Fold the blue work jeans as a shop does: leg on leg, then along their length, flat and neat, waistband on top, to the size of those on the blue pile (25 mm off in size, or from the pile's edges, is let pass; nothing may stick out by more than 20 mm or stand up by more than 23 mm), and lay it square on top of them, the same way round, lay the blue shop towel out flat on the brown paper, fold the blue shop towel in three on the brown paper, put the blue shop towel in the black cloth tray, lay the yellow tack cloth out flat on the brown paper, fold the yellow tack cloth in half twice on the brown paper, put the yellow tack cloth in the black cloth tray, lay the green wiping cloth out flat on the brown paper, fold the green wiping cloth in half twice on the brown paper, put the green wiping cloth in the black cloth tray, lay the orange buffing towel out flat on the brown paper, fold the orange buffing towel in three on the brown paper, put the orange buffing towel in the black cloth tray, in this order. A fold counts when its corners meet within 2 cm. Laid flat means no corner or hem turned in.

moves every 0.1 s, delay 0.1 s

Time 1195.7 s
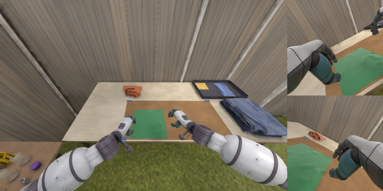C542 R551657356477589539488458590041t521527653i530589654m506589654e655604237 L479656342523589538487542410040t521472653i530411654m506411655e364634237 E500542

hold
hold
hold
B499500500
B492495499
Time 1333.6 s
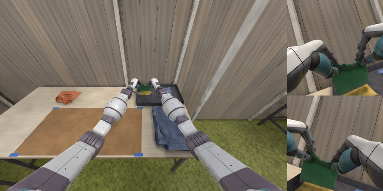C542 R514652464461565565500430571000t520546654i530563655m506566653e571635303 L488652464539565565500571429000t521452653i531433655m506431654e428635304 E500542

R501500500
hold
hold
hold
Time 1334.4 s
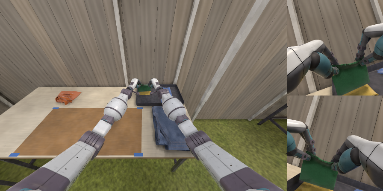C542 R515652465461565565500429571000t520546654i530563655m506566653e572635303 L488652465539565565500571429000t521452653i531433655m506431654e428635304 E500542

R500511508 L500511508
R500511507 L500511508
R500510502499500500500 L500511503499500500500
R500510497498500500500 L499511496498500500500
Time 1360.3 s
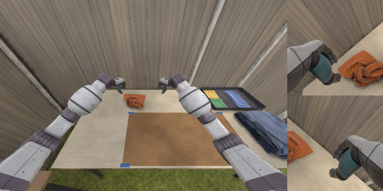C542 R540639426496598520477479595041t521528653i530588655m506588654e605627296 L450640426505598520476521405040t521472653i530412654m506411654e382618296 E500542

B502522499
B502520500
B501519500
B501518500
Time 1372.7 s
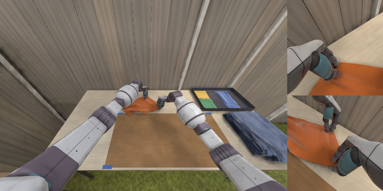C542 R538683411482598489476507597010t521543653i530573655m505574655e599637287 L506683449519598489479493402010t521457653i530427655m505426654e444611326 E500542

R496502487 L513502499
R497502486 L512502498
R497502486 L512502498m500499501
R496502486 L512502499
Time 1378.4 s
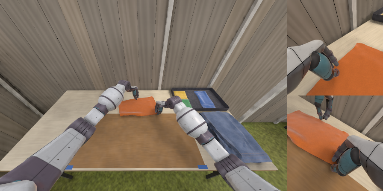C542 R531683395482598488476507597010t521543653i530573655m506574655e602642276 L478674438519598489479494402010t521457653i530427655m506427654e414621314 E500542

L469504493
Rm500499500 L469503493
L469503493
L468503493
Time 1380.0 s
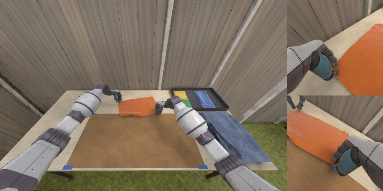C542 R531683395482598488476507597010t521543653i530573655m505573654e602642276 L436678429519598489479493402010t521457653i530427655m506427654e388621300 E500542

L501511500
L501514500
L500513500
Rm501501501 L500507500
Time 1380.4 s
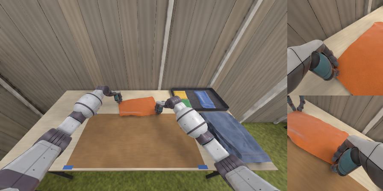C542 R531683395482598488476507597010t521543653i530573655m505573654e602642276 L436681429519597489479493402010t521457653i530427655m506427654e390622300 E500542

hold
hold
Rm500501501 L502502505
L504502510m500499501
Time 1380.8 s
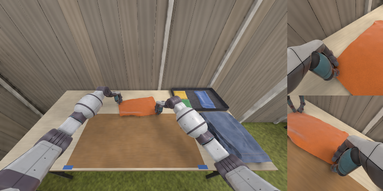C542 R531683395482598488476507597010t521543653i530573655m506573654e602642276 L436683429519598489479493402009t521457653i530427655m506427654e390623300 E500542

L505501512
L506501511
L505501511m499497502
L504501512
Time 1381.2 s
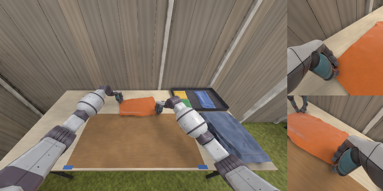C542 R531683395482598488476507597010t521543653i530573655m506573655e602642276 L438683433519597489479493402009t521457653i530427655m506429653e394621304 E500542

L505501512m499496503
Rm499501500 L505501512m500495503
L505501512
L506501511m500494502
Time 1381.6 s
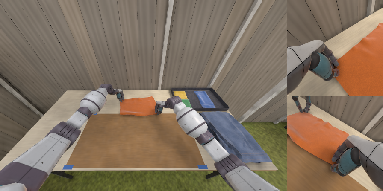C542 R531683395482598488476507597010t521543653i530573655m506573655e602642276 L440683438519597489479493402009t521457653i530427655m505429654e399619309 E500542

L506501511
L505502512
L506502512m500495502
L506502511
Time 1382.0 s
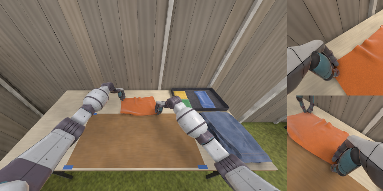C542 R531683395482598488476507597010t521543653i530573655m505573654e602642276 L443683443519597489479493402009t521457653i530427655m506428654e404617313 E500542

L506502511
Rm500501501 L507501511
L506501511m500494503
L506501510
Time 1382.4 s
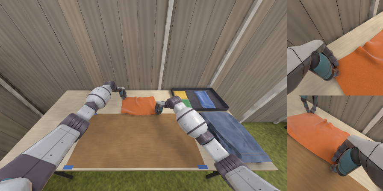C542 R531683395482598488476507597010t521543653i530573655m505573654e602642276 L445683448519597489479493402010t521457653i530427655m506427654e409614318 E500542

L504501507
L501502503
hold
hold
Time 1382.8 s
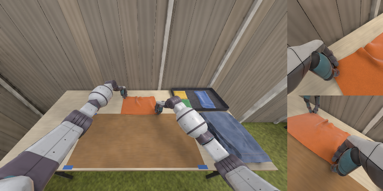C542 R531683395482598488476507597010t521543653i530573655m506573655e602642276 L447683451519598489479493402010t521457653i530427655m506426655e413612321 E500542

R495494500 Lm499496501
R490487500
R487484500 Lm499497501
R488486499m500499500
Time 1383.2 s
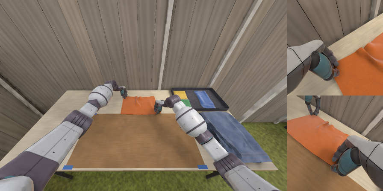C542 R529679395482598489476507597010t521543653i530573655m505574655e601641277 L447683451519598489479493402010t521457653i530427655m506426655e413612321 E500542

R492491499m500499499
Lm500498501
hold
hold
Lm500499501
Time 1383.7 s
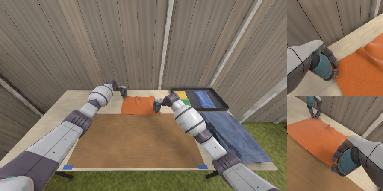C542 R526676394482598488476507597010t521543653i530573655m506573654e600641278 L447683451519598489479493402010t521457653i530427655m505425655e413612321 E500542

L500502500
L501502500 B500501500
L502502500m500499501 B500502500
L503502499 B500503500
L504502499m500499501 B500504500
L505502499 B500505500
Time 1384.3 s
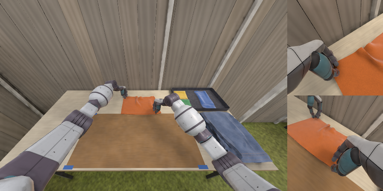C542 R526676394482598488476507597010t521543653i530573655m506573654e600641278 L448683451519598489479493402010t521457653i530427655m506426655e413612321 E500542

L506502500 B500506500
L507503500 B500507500
L508502499m501500500 B500508500
L508502499 B500508500
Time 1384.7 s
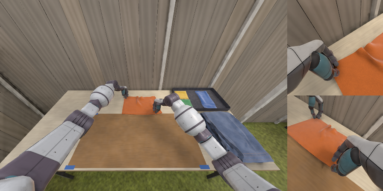C542 R526676394482598488476507597010t521543653i530573655m506573654e600641278 L450683451519598489479493402010t521457653i530427655m506427655e414612321 E500542

L509502500 B500509500
L510502500m500499500 B500510500
L511502499m499499500 B500511500
L511502499 B500511500
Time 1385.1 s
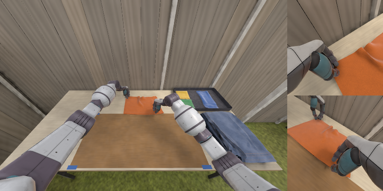C542 R526676394482598488476507597010t521543653i530573655m506573654e600641278 L454683451519598489479493402009t521457653i530427655m507427654e416613321 E500542

L512502500 B500512500
L513501500 B500513500
L513501500m500499501 B500513500
L513502500 B500514500
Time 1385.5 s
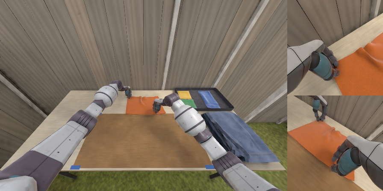C542 R526676394482598488476507597010t521543653i530573655m506573654e600641278 L460683451519598489479493402010t521457653i530427655m506427654e418613321 E500542

L514501500 B500514500
L515501499 B500515500
L515502500 B500515500
L516502500e506499503 B500516500
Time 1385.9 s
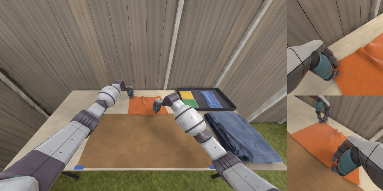C542 R526676394482598488476507597010t521543653i530573655m506573654e600641278 L466683451519598489479493402010t521457653i530427655m506427654e421614322 E500542

L516501500m500498501 B500516500
L516502500 B500516500
L516501500 B500517500
L517501500 B500517500
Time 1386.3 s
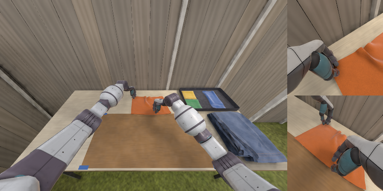C542 R526676394482598488476507597010t521543653i530573655m506573654e601641278 L473683451519598489479493402009t521457653i530427655m506427654e425613323 E500542

L517502500 B500517500
L517501500 B500517500
L517501500 B500517500
L517502500 B500517500
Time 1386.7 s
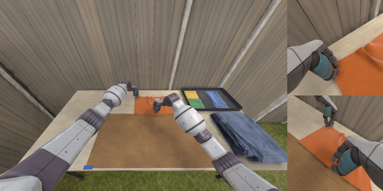C542 R526676394482598488476507597010t521543653i530573655m506573654e600641278 L480683450519598489479493402010t521457653i530427655m506427654e429613324 E500542

L517501500m499498502 B500517500
L517501500 B500517500
L517502500 B500517500
L516502500m500498501 B500517500
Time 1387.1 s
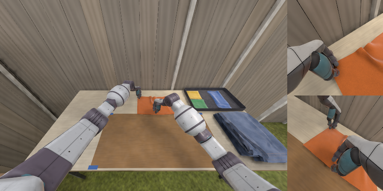C542 R526676394482598488476507597010t521543653i530573655m506573654e600641278 L488683450519598489479493402010t521457653i530427655m505427655e433613325 E500542

L516502500 B500517500
L516502500 B500516500
L515502500 B500516500
L515502500 B500516500
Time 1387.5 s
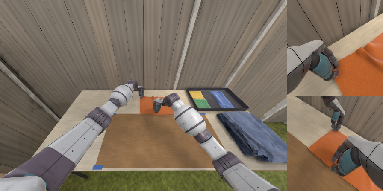C542 R526676394482598488476507597010t521543653i530573655m506573654e601641278 L495683450519598489479493402010t521457653i530427655m506427655e438612325 E500542

L515502500 B500515500
L514502500 B500514500
L513502500 B500514500
L513502500 B500514500
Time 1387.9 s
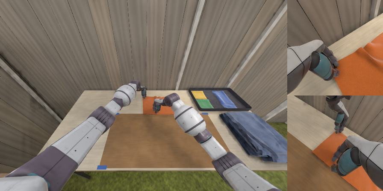C542 R526676394482598488476507597010t521543653i530573655m506573654e601641278 L502683450519598489479493402010t521457653i530427655m506427655e443611326 E500542

L513502500m500497500 B500513500
L512502500 B500512500
L511502500 B500512500
L511501501m500498501 B500511500
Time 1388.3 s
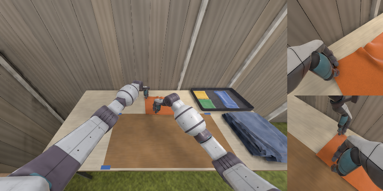C542 R526676394482598488476507597010t521543653i530573655m506573654e601641278 L508683450519598489479493402010t521457653i530427655m506426654e447610327 E500542

L509501501 B500510500
L508501500 B500509500
L508501500 B500509500
L508502500 B500508500
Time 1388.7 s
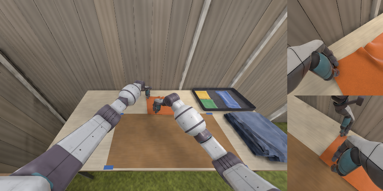C542 R526676394482598488476507597010t521543653i530573655m506573654e600641278 L512683450519598489479493402010t521457653i530427655m506426654e450609327 E500542

L508502500m500499502 B500507500
L506501500 B500506500
L505501500 B500505500
L505502500 B500504500
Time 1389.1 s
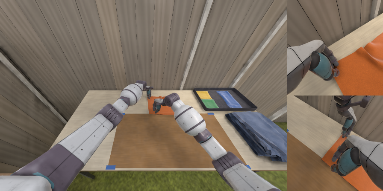C542 R526676394482598488476507597010t521543653i530573655m506573654e601641278 L515683450519598489479493402010t521457653i530427655m506426655e453608328 E500542

L504502500 B500504500
L503502500m499499501
B500502500
Lm499499500
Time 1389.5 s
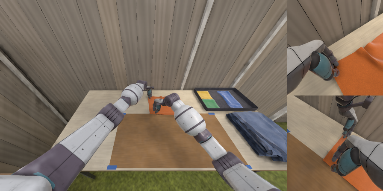C542 R526676394482598488476507597010t521543653i530573655m506573654e601641278 L517683451519598489479493402010t521457653i530427655m506427655e455608328 E500542

Lm500499500
hold
hold
R495502500 L500500500m500498501
R490504500
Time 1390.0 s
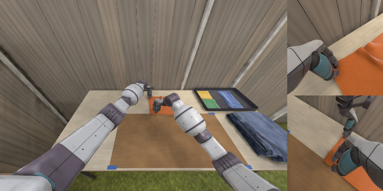C542 R526676394482598488476507597010t521543653i530573655m506573654e600641278 L517683450519598489479493402009t521457653i530427655m506427654e455608328 E500542

R487506500
R488505501
R488505500
R488505500
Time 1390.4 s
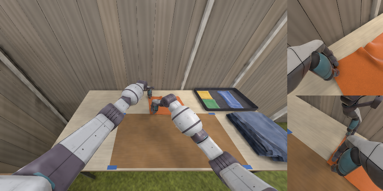C542 R521678394482598488476507597010t521543653i530573655m506573654e597642279 L517683450519598489479493402010t521457653i530427655m506427654e455608328 E500542

R489506500
R490507500
R493510500
R496512500
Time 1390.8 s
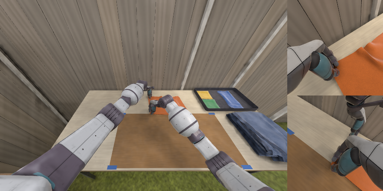C542 R516681394482598488476507597010t521543653i530573655m506573654e594644280 L517683450519598489479493402010t521457653i530427655m506427655e455608328 E500542

R499508500
hold
R500502499m500501501
Lm501499500
R500502499 L499501500
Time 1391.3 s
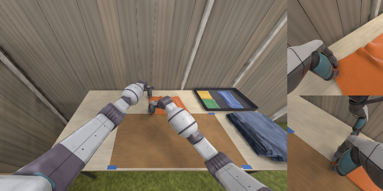C542 R515683394482598489476507597009t521543653i530573655m506572654e593644279 L517683450519598489479493402010t521457653i530427655m506427655e455607328 E500542

R499502496m500502502 L495501496
R497502492 L491501491
R495502489 L488501489m499500501
R495502489m501502501 L488500489
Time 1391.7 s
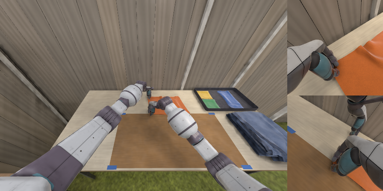C542 R514683393482598489476506597010t521543653i530573655m506573655e593645278 L514683448519598489479493402010t521457653i530427655m507426654e450611326 E500542

R496503489 L488501489
R496503490 L489501490
R496502490m500501501 L489502490
R496502489 L489502489m500500499
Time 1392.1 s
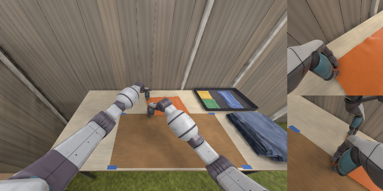C542 R513683388482598489476506597010t521543653i530573655m507573655e593646276 L510682443519598490479494402010t521457653i530427655m506426655e442617322 E500542

R496502489 L489502489
R496503489 L489501489
R497503490m499501501 L489501489
R497502490 L490501488
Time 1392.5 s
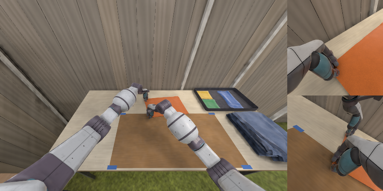C542 R511683384482598489476506597010t521543653i530573655m506573655e593647273 L505683438519598490479494402010t521457653i530427655m506427654e435621318 E500542

R497503489m499501500 L490500489m500500501
R497503489 L490501489
R497503489 L489501489
R497502490m500500501 L490501489
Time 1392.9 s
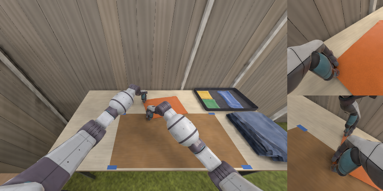C542 R510683380482598489476506597010t521543653i530573655m505574654e594648270 L500683433519598490479494402010t521457653i530427655m506427654e429625314 E500542

R498502493 L494501493
hold
hold
hold
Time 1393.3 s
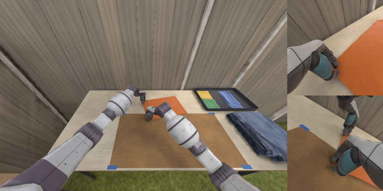C542 R509683378482598489476506597010t521543653i530573655m505573655e594649268 L498683431519598489479493402009t521457653i530427655m506427655e425627312 E500542

R500503495 L497501495
R499503490 L493501489
R498503488m501501500 L491501487m500499500
R498503488 L490501487
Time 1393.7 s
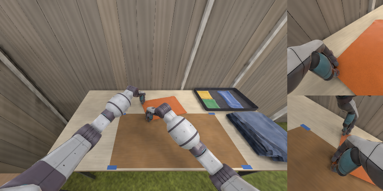C542 R509683375482598489476506597010t521543653i530573655m505573655e595649267 L496683428519598489479493402009t521457653i530427655m506427655e423628310 E500542

R498502489 L491501488
R499502489 L491501488e485503492
R499502488 L491501487
R498502488 L491501486
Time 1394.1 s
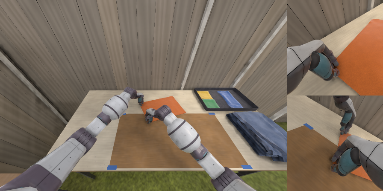C542 R508683371482598489476506597010t521543653i530573655m506573654e595650264 L492683422519598489479494402010t521457653i530427655m506427654e416631305 E500542

R499502488m499500501 L491502486
R499502489 L492501487
R500503489 L493501487
R500503489 L493501487
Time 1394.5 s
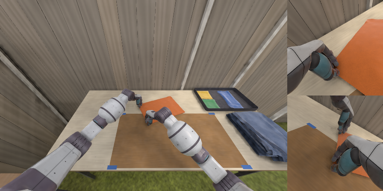C542 R507683366482598489476506597010t521543653i530573655m506573655e596651261 L489683417519598490479494402010t521457653i530427655m506427654e411633301 E500542

R500503488 L494501486
R499503488 L493501486m500500501
R499503488 L493501486
R499502488 L493501487
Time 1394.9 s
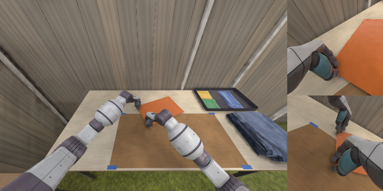C542 R507683362482598489476506597010t521543653i530573655m506573655e597652257 L486683410519598489479494402010t521457653i530427655m506427655e406635296 E500542

R500502488 L493502487
R501503489 L494502486
R501503489 L495501486
R501503489 L495501486
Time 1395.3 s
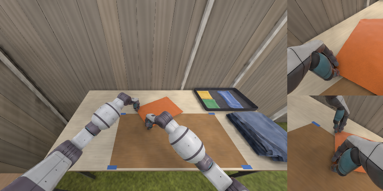C542 R507683357482598489476506597010t521543653i530573655m506573655e599652254 L483683404519598489479494402010t521457653i530427655m506427655e401636291 E500542

R501502489 L494502486
R501502488 L494502486
R501502488 L494501486
R501502489m501500500 L494501486
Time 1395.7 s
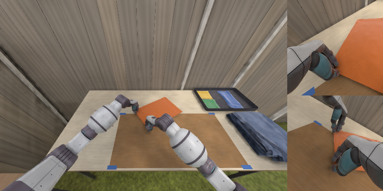C542 R508683353482598489476506597010t521543653i530573655m506573655e600652251 L481683398519598490479494402010t521457653i530427655m506427655e397638286 E500542

R501503489 L495501486m499499500
R501503489 L496501485
R501502488 L496501485e489499491
R502502488m499500500 L496501485
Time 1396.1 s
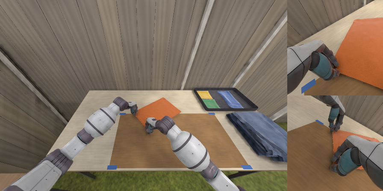C542 R508683348482598489476506597010t521543653i530573655m507573654e601652247 L479683392519598489479493402010t521457653i530427655m505427655e393639281 E500542

R503502489 L496502485
R503502489 L496502485m501500500
R503502489 L497501485
R502502489 L497501485
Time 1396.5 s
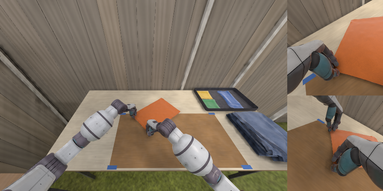C542 R509683344482598489476506597010t521543653i530573655m506573654e603652243 L477683385519598489479494402010t521457653i530427655m506427654e389639277 E500542

R502502489e507498493 L496501485
R502502490 L497501486
R502502493 L499501491
hold
